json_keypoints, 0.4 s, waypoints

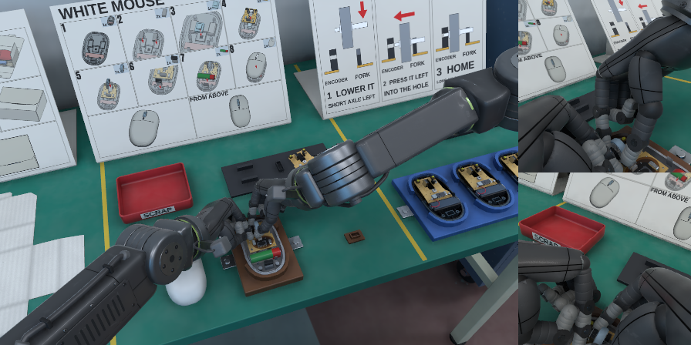R 476 74 40, -9 48 -87, 99 -8 -14, 7, tips 13 24 105, 14 51 106, 6 36 61, -8 34 55, -18 33 49. L 475 87 32, -19 -56 -81, -86 50 -14, 0, tips 18 -37 68, 16 -30 100, 6 -36 63, -8 -34 55, -19 -33 50. Camera 124 236 596, 60 -30 -74, -47 -88 -3
{"right": {"points": [486.1, 15.9, 145.0, 462.8, 74.8, 42.2, 489.1, 72.7, 38.5], "thumb": [13.2, 24.2, 104.7], "index": [13.9, 50.6, 106.0], "middle": [5.6, 36.2, 61.2], "ring": [-8.0, 33.5, 54.9], "little": [-18.2, 33.4, 49.2]}, "left": {"points": [497.5, 154.2, 128.6, 466.3, 92.2, 30.2, 483.5, 82.3, 33.1], "thumb": [17.7, -37.1, 67.6], "index": [16.3, -30.4, 99.8], "middle": [5.6, -36.4, 62.9], "ring": [-8.3, -33.7, 55.4], "little": [-18.8, -32.5, 49.9]}}

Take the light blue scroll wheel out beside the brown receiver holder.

{"right": {"points": [483.5, 8.6, 142.3, 464.4, 67.2, 38.9, 484.1, 65.2, 36.1], "thumb": [12.3, 27.8, 104.0], "index": [13.5, 47.9, 105.3], "middle": [5.6, 36.3, 60.6], "little": [-18.0, 33.4, 48.4]}, "left": {"points": [496.5, 152.6, 123.6, 465.1, 90.8, 25.1, 482.2, 80.9, 27.9], "thumb": [18.3, -37.7, 67.8], "index": [13.3, -42.2, 105.1], "middle": [5.7, -36.4, 62.8], "ring": [-8.3, -33.8, 55.6], "little": [-18.8, -32.3, 50.3]}}
